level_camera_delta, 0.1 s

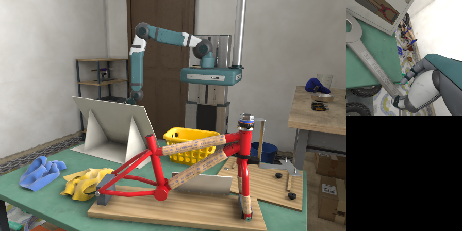R -331 465 1460, -7 97 23, -96 -1 -27, 17, tips 15 24 124, 15 69 125, 6 43 73. Base. Camera 1234, 0 26 97, 100 -2 0

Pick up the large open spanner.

R499503507503498500501t500500500i500500500m500500501 B500500500
